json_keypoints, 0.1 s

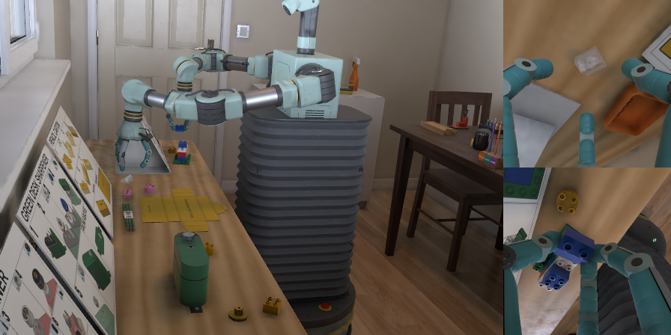R 415 -267 110, 0 0 -100, -100 4 0, 19, tips 0 -37 147, 7 5 146, -5 5 145. L 637 77 64, 8 -3 -100, 42 91 1, 76, tips 0 46 147, 40 -23 147, -40 -23 146. Base. Camera 685 1840 598, -25 -92 -29, -97 24 7
{"right": {"points": [415.3, -266.9, 230.2, 434.3, -267.9, 110.2, 395.5, -266.4, 110.3], "thumb": [0.0, -36.7, 146.6], "index": [6.8, 5.2, 146.2], "middle": [-4.8, 4.9, 144.7]}, "left": {"points": [627.6, 81.1, 183.3, 657.5, 120.9, 64.0, 616.8, 33.8, 63.5], "thumb": [0.0, 46.4, 146.6], "index": [39.5, -23.0, 146.6], "middle": [-39.7, -23.4, 146.5]}, "base": [0.0, 0.0, 0.000]}

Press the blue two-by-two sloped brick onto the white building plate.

{"right": {"points": [416.0, -220.9, 225.8, 427.2, -223.1, 105.7, 403.6, -220.9, 105.8], "thumb": [0.0, -20.3, 142.0], "index": [-3.9, -7.6, 137.2], "middle": [7.5, -3.9, 135.9]}, "left": {"points": [627.5, 80.8, 183.4, 657.5, 120.7, 64.1, 616.6, 33.4, 63.6], "thumb": [0.0, 46.1, 146.6], "index": [39.5, -23.4, 146.7], "middle": [-39.8, -23.4, 146.4]}, "base": [0.0, 0.2, 0.000]}
